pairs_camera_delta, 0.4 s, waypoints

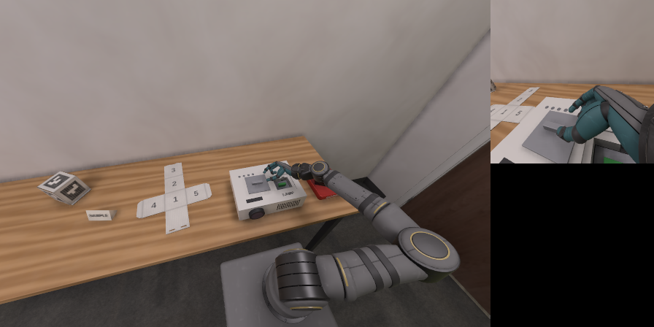R 95 52 716, -80 54 28, -23 -70 68, 19, tips 13 17 104, 13 62 105, 5 36 63. Base. Camera 694, 0 -70 -72

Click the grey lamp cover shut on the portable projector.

position x=-13 y=+11 z=+6 rotation rx=+0.0 ry=+1.0 rz=+1.1 grip=-5 thumb thumb_x=+0 thumb_y=+5 thumb_z=+0 index index_x=+0 index_y=-4 index_z=+0 middle middle_x=+0 middle_y=+0 middle_z=-1 | base forward=+0 left=+0 turn_left=+0.0
